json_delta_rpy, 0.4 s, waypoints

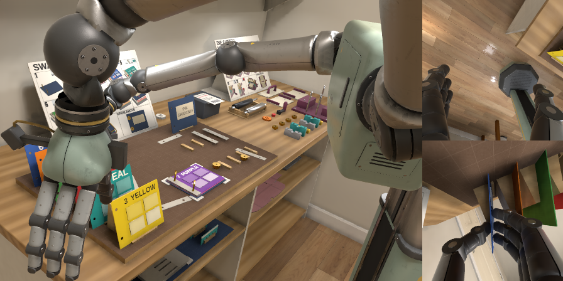R 777 -99 95, 26 85 -45, -84 43 32, 0, tips 0 -9 144, 23 8 146, 0 7 146, -23 6 146. L 494 404 269, 0 0 -100, 0 -100 0, 126, tips 0 76 145, 23 -74 147, 0 -74 147, -23 -74 147. Base. Camera 307 786 610, 9 -90 -43, -98 -16 14

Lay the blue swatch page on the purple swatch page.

{"right": {"position": {"x": -6.8, "y": -24.6, "z": 17.4}, "thumb": {"thumb_x": 0.0, "thumb_y": 12.4, "thumb_z": -6.6}, "index": {"index_x": 0.0, "index_y": -7.3, "index_z": -3.0}, "middle": {"middle_x": 0.0, "middle_y": -9.8, "middle_z": -3.9}, "ring": {"ring_x": 0.0, "ring_y": -6.7, "ring_z": -2.6}}, "left": {"position": {"x": -0.1, "y": -0.1, "z": 0.1}, "rotation": {"roll": 0.0, "pitch": -0.1, "yaw": 0.0}}}
